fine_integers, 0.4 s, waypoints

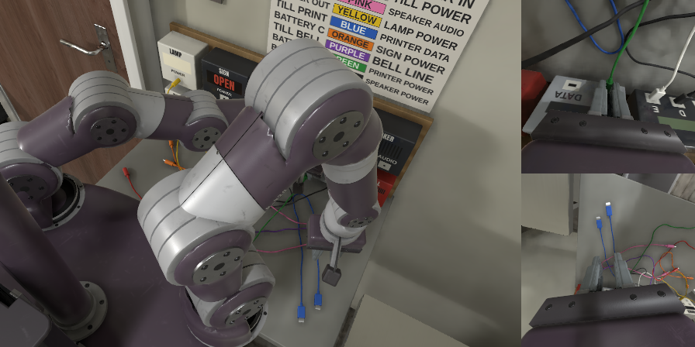R 269 -284 207, 13 6 -99, -43 90 0, 24. L 555 -142 63, 38 1 -92, -2 100 0, 11. Base. Camera -130 -312 896, 57 26 -78, 48 -87 6
26946,-28409,20700,-6578,29310,478,2397,55495,-14212,6322,-229,27504,88,1098,0,0,0

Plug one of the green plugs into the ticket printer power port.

27151,-28385,20643,-6581,29337,472,2397,55554,-14197,6436,-151,27573,63,0,18,2,3
